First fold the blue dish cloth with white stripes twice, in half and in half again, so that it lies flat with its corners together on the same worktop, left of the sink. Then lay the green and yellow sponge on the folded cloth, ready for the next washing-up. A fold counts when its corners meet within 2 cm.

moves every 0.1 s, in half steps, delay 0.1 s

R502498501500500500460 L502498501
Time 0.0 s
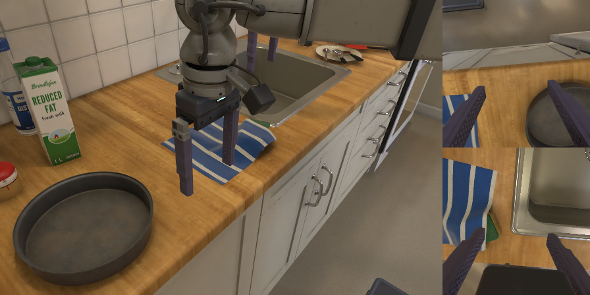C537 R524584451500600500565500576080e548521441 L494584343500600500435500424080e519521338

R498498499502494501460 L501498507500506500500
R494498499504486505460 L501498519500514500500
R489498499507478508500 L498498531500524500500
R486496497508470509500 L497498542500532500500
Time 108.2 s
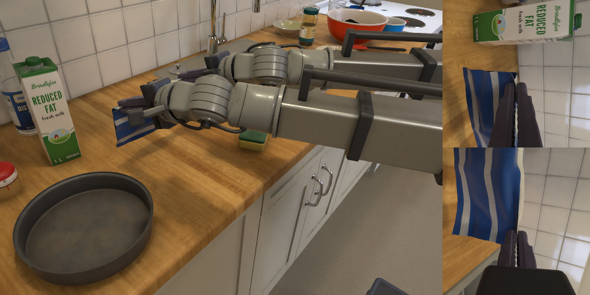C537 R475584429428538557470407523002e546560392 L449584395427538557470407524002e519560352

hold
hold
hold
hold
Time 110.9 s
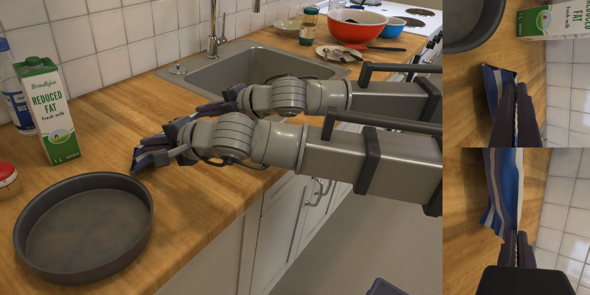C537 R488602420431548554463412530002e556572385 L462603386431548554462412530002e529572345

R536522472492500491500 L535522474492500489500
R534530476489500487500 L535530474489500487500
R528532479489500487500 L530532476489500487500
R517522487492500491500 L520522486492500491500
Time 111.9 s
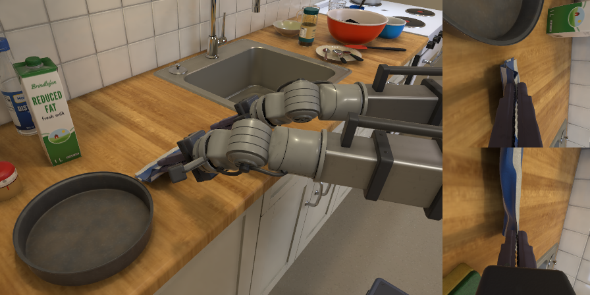C537 R495609414436559550454419537002e560572382 L469609380437559550454419537002e533572342

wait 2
R516514493496500491500 L510512494495500493500
R528530483489498482500 L520526486489500487500
R533540477484498479500 L525536480485500482500
R532540477484500479500 L526538478484500479500
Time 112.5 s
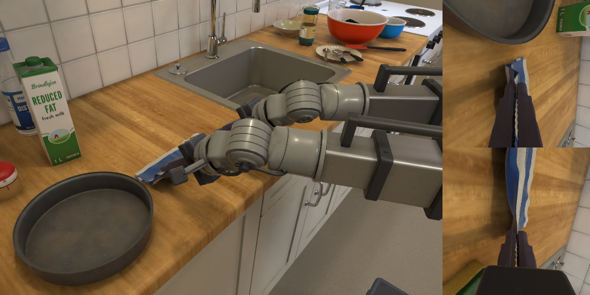C537 R498613411440565547448424540002e561572382 L472613378440565547449424540002e533572342

R528534479485500482500 L524534482485500482500
R521526482487500486515 L521526484487500486511
R514516492493500492512 L514514492
hold
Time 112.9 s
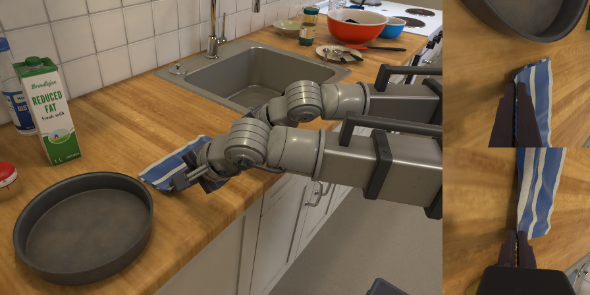C537 R503620407448576541440434546002e561572382 L476619374448575541441434547002e533572343

hold
hold
hold
R503498499 L503498499
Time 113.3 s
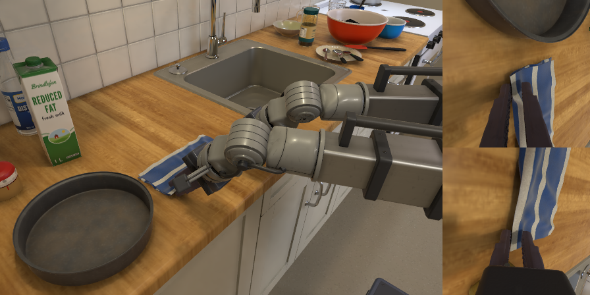C537 R503620407449576541440435546014e561572382 L476620374449576541441434547013e533572343

R511498492 L512498491
R521498484 L523498483
R528498479 L529498477
R528498479 L527498481
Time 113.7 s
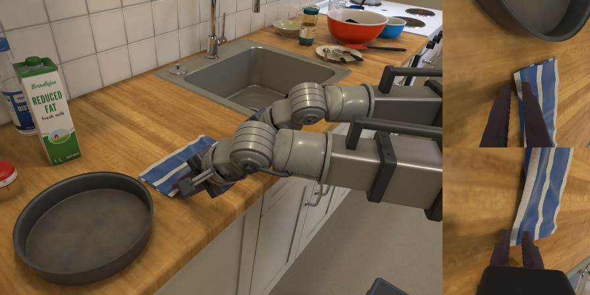C537 R506620405449576541440435546014e562572381 L479620372449576541441435547013e535572341

R519498487 L517498487
hold
hold
hold
hold
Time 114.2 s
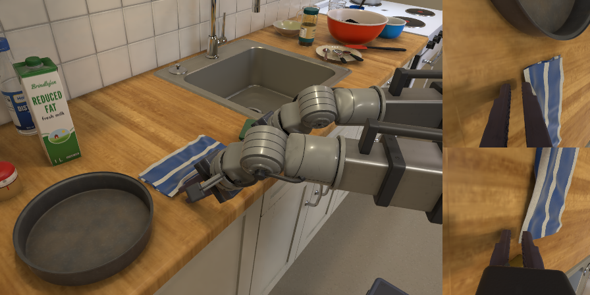C537 R509620403449576541440435546014e566572379 L482620369449576541441435547013e538572339

L502496501
R502488501e500490500 L502488501e499490502
R502472501e500472500 L502472501e499472502
R502454501e501460498 L502454501e500460500
R502442501e504452497 L502442501e504452497
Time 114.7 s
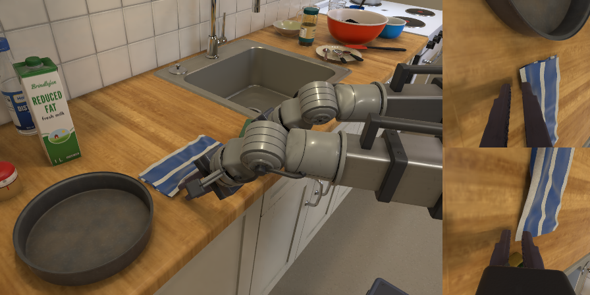C537 R509615403449576541440435546014e566568379 L482615369449576541441434547013e538568339

R502440501e504452497 L502440501e504452497
R502444501498500499500e501452498 L502444501e501452498
R502456501e496454503 L502456501e496454503
R502474501e496472503 L502474501e495472504
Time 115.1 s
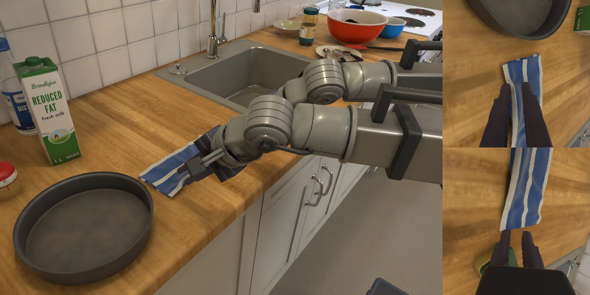C537 R509605403449575541440434546014e566558379 L482605369448575541441434547013e539558339

hold
hold
R496506500493508501538 L506500497
R489510499486514501500 L513502489499500497500
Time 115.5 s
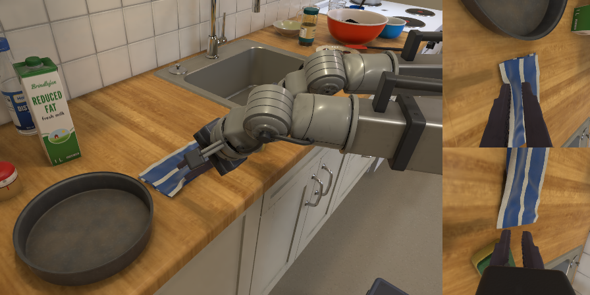C537 R509604403449576540440435547014e566557379 L482604369449576540441435547013e538557339

R483514497478522502500 L522504481497500496500
R480518498474526501500 L527506476496500495500
R477518496472530500500 L530506476496500495500
R477518496473530499500 L529508477494500494500
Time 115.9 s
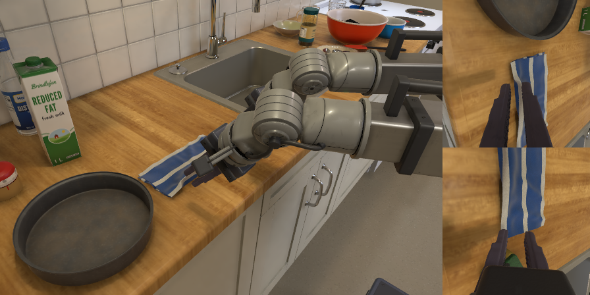C537 R505608402455582535451445568030e558557381 L487606365451578539439437548013e542557336

R477518496475532500500 L530510476495500493500
R479516497475532500500 L532510477493500492500
R479516497475532500500 L532512477493500492500
R479514497476532498500 L532512477492500491500
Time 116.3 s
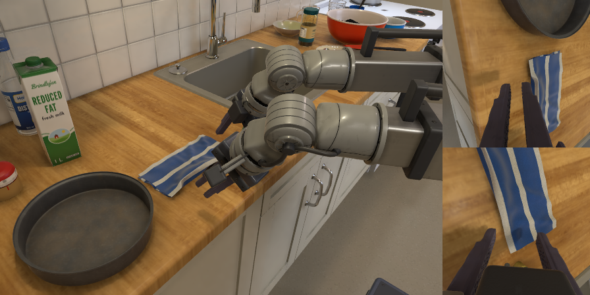C537 R500612401463588529468458585052e548556383 L493608360455582536436443551013e546556333

R479516500477534496500 L530514476492500491500
R479514497477534496500 L530516476491500488500
R479512497479534497500 L530518476489500487500
R479512497480534495500 L530518476488500484500
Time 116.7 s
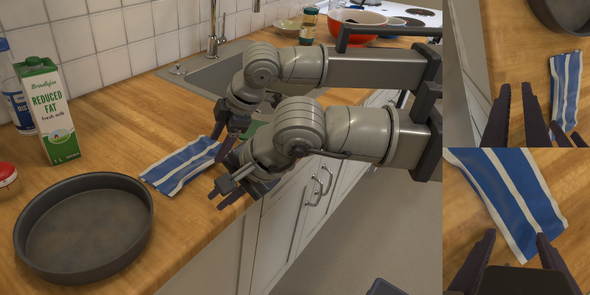C537 R495615400472593523489473596052e538556386 L499611355462587530431451554013e547556332

R479510497480534495500 L527520476487500483500
R477510496480536495500 L525518480485500482500
R479508497481536494500 L521518484485500482500
R478508499483536493500 L520516486485500482500
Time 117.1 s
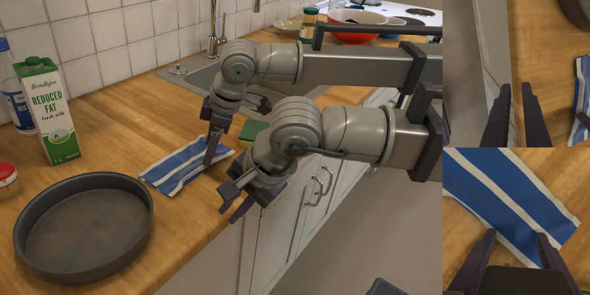C537 R491617400480597516512487598052e528557389 L503615350473594522427465558013e545557333

R479506497483536493500 L516514488485500482500
R479504497484536491500 L515510490485500482500
R479502497484536491500 L514508492486500480500
R477502496485536489500 L511506492486500480500
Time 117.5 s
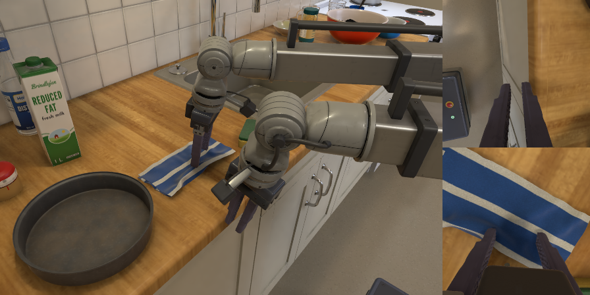C537 R486619399489599509537496593052e518556392 L506618348485598512423481561013e540556336

R480502495485536489500 L510506494485500482500
R480500495488536489500 L510504494485500482500
R482500499490532490500 L509500496488500484500
R487498499492524493500 L506498497491500488500
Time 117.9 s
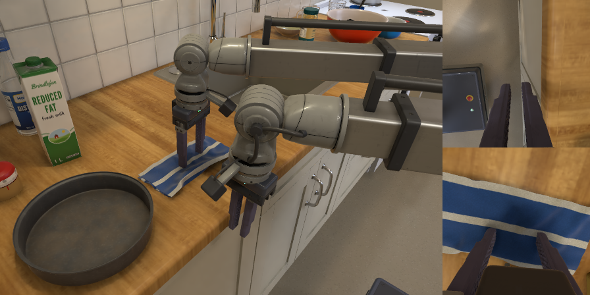C537 R481619398498600502558500581052e508557395 L508619347497600503422496562013e534557340

R493498501495514497500
hold
hold
hold
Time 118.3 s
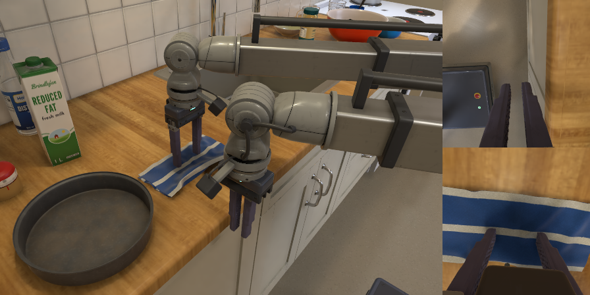C537 R480619398500600500563500578052e506557396 L508619346500600500422500562013e533557341

hold
L502500501
R502500501
R502504501 L502504501
R502506501 L502506501
R502506501 L502506501
R502506501 L502506501
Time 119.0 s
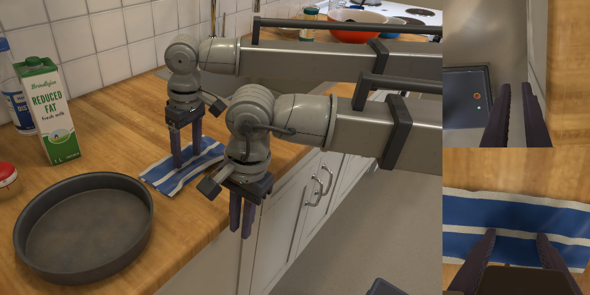C537 R480621398500600500563500578052e506558396 L508621346500600500422500562013e533558341

R502506501 L502506501
R502506501 L502506501
R502508501 L502508501
R502508501 L502508501
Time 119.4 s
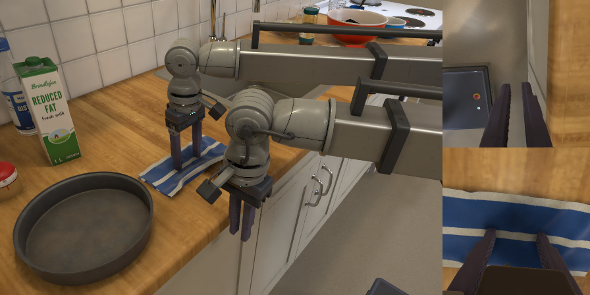C537 R480622398500600500563500578052e506560396 L508622346500600500422500562013e533560341

R502508501 L502508501
R502498501e502498501 L499498502e500498500
R496498503500500500500
hold
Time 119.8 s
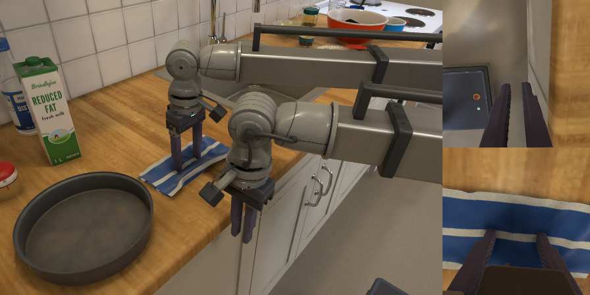C537 R480623398499600500563500578052e506560396 L509623346500600501422500562013e533560341

R499498502
hold
R499498502500500500490
R499498502500500500490
R499498502500500500490
hold
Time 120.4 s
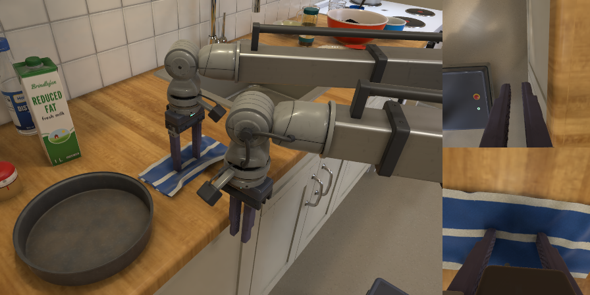C537 R480623398500600500563500578052e505560396 L508623346500600500422500562013e533560341

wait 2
R501498503500500500490
R501498503500500500490
R501498503500500500490
hold
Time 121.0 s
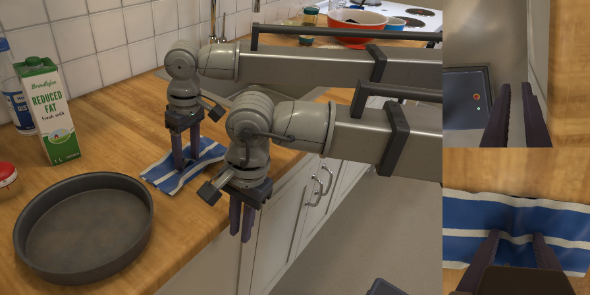C537 R480623398500600500563500578042e505560396 L508623346500600500422500562013e533560341

hold
R502498501500500500503
R500498500500500500493
hold
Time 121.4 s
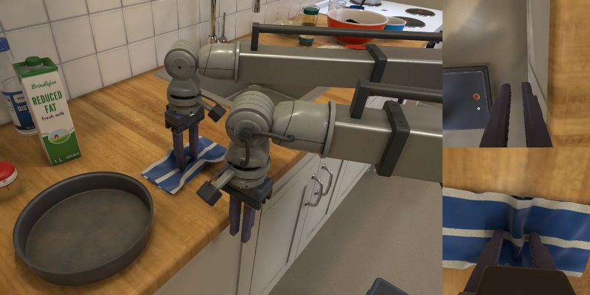C537 R480623398500600500563500578034e505560396 L508623346500600500422500562013e533560341

hold
R501498503500500500490
R501498503500500500490
hold
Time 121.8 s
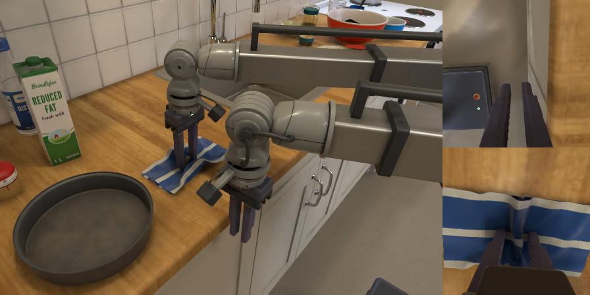C537 R480623398500600500563500578026e505560396 L508623346500600500422500562013e533560341

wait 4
R502498501500500500505
hold
hold
R499498502500500500510
hold
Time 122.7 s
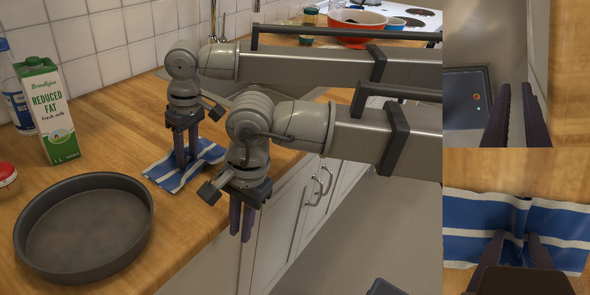C537 R480623398500600500563500578031e505560396 L508623346500600500422500562013e533560341

hold
hold
R502498501500500500513
hold
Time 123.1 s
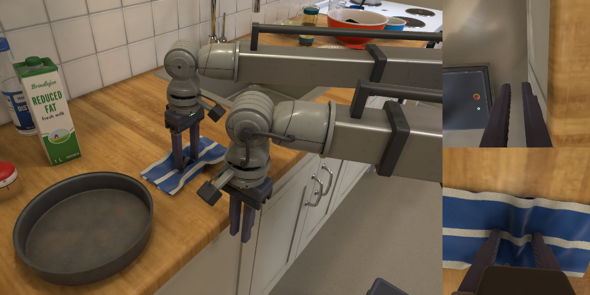C537 R480623398500600500563500578044e505560396 L508623346500600500422500562013e533560341

hold
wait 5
R499494502 L502494501
R499484502e500486500 L502484501e500486500
R500472500e500474500 L502472501e500474500
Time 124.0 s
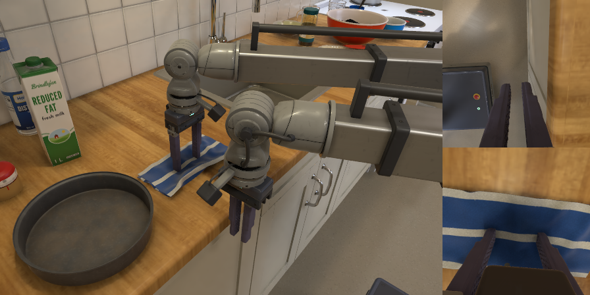C537 R480622398500600500563500578053e505559396 L508622346500600500422500562013e533559341

R503470499e500472500 L502470501e500472500
R503480499 L502480501
hold
hold
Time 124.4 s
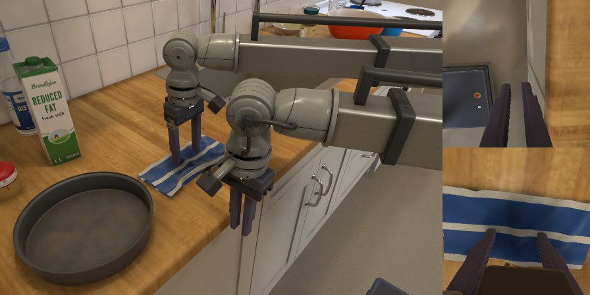C537 R480618398500600500563500578053e505555396 L508618346500600500422500562013e533555341

R501498498500484500465
R500498496498466499500
R498498492498446499500
R496498491498436499500
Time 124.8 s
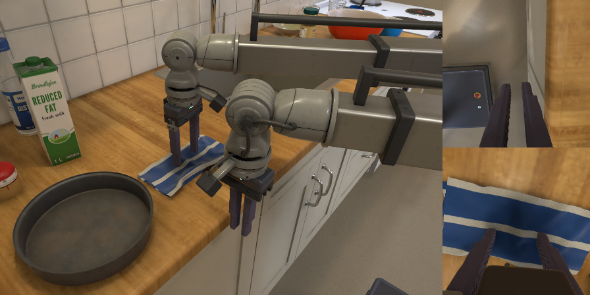C537 R480618397500600500550500586053e505555396 L508618346500600500422500562013e533555341

R495498488498430499500
R495498488498430499500
R497498489498428499500
R497498489497428501500
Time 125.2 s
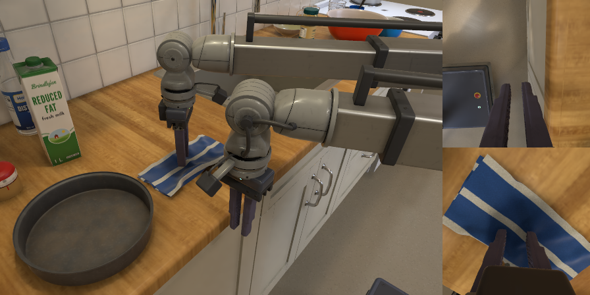C537 R478618395501600499498501600018e503555394 L508618346500600500422500562013e533555341

R497498489497430501500
R497498489497430501500
R497498489497430498500
R497498489497430498500
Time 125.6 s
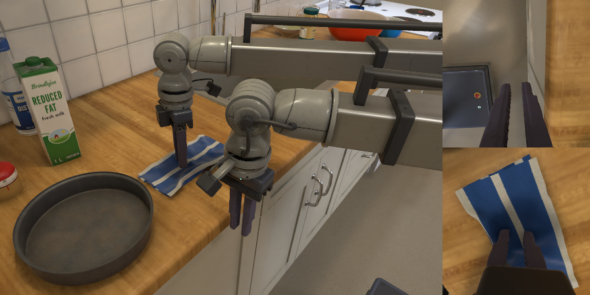C537 R477618392502600498451503587018e501555392 L508618346500600500422500562013e533555341

R496498491497438501500 L502498501
R498498492497452501500
R500498496497472501500
hold
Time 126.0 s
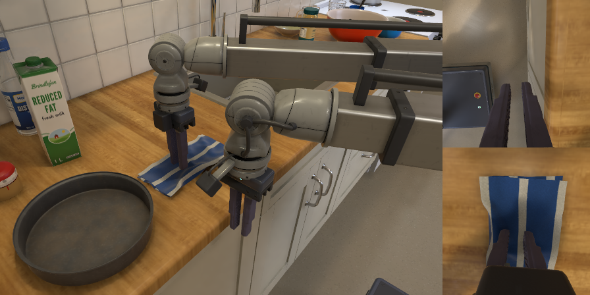C537 R476618390504600497425505566018e499555391 L508618346500600500422500562013e533555341

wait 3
L502498501
R502500501 L502500501
R502502501 L502502501
R502504501 L502504501
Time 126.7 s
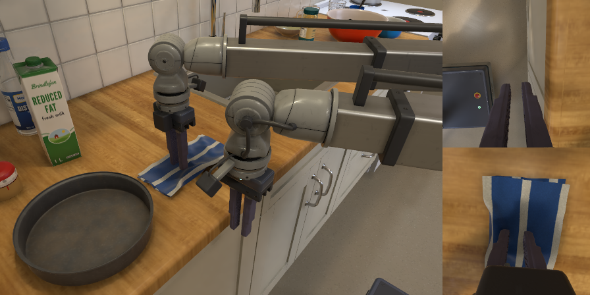C537 R476619390503600497424505565018e500556391 L508619346500600500422500562013e533556341

R502504501 L502504501
R502506501 L502506501
R502506501 L502506501
R502508501 L502508501
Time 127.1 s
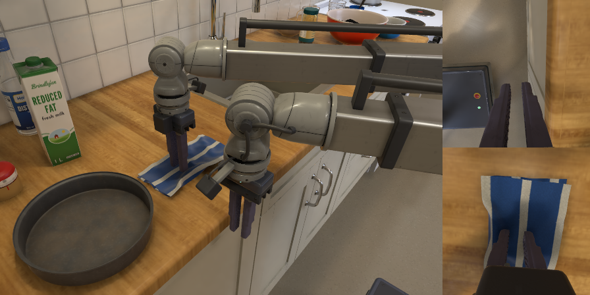C537 R476620390503600497424505565018e500557392 L508620346500600500422500562013e533557341

R502508501 L502508501
R502508501 L502508501
R502506501 L502506501
R502508501 L502508501
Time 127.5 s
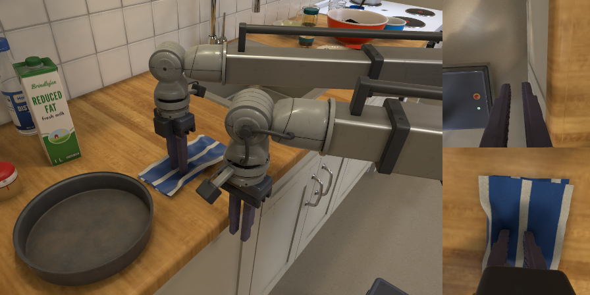C537 R476622391503600497424505565018e500560392 L508622346500600500422500562013e533560341

R502508501 L502508501
R502496501e500498500 L501496503e500498500
L496496503
R496498503500500500500 L496496503
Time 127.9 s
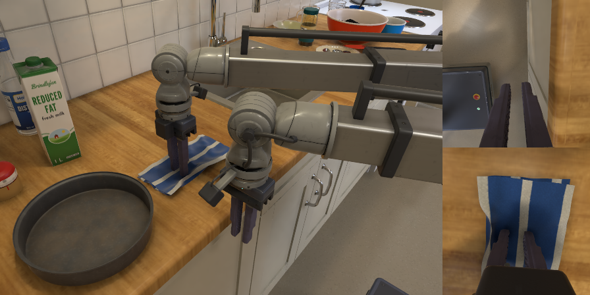C537 R476623390502600497424503565018e500560391 L508623346500600501422500562013e533560341

hold
hold
R499498502
hold
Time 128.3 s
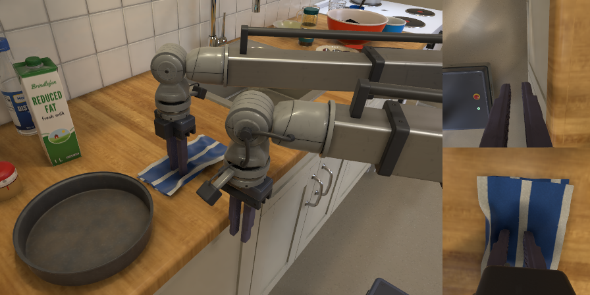C537 R476623391502600498424503565018e500560391 L508623346500600500422500562013e533560341

L502500501
R501500503
hold
hold
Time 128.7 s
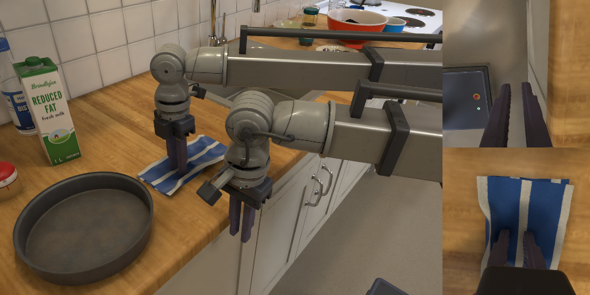C537 R476623391501600498424503565018e500560391 L508623346500600500422500562013e533560341

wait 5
R499500502500500500507
hold
hold
hold
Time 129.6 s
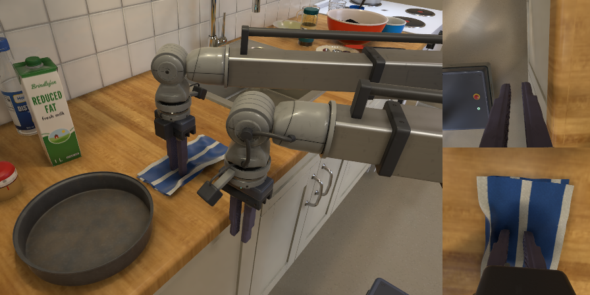C537 R476623391501600498424502565020e500560391 L508623346500600500422500562013e533560341

R498500503498500499508
hold
R498500503498500499508
hold
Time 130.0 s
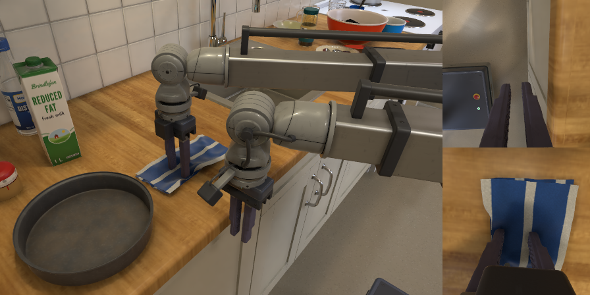C537 R476623390501600498424502565031e500560391 L508623346500600501422500562013e533560341

R497500505500500500509
hold
hold
R498500503500500500500
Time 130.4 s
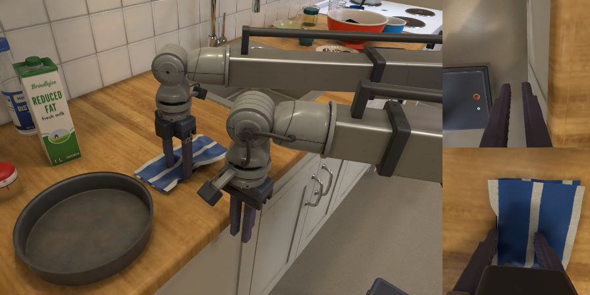C537 R476623390501600498424502565045e501560391 L508623346500600501422500562013e533560341

R498500503502500501500
hold
hold
hold
R498498503 L499496502
